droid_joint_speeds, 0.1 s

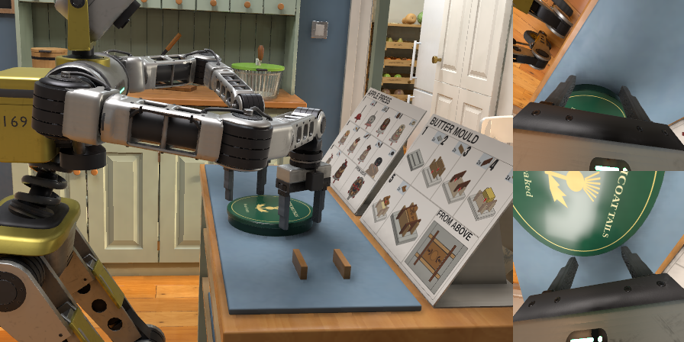R joints 83 15 -89 78 -96 88 123, 488 -32 50, 0 0 -100, 86 50 0, 80. L joints 94 44 -104 116 -93 78 12, 382 153 49, 0 0 -100, 87 50 0, 80. Torso joints 352. Base. Camera 274 -1185 471, 10 96 -26, 100 -9 5

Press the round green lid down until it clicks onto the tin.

[-0.03, -0.05, -0.02, 0.03, -0.03, -0.02, 0.08, 0.27, 0.00, -0.11, -0.06, -0.07, -0.01, -0.07, 0.03, 0.27, 0.003, 0.000, 0.000, 0.00]
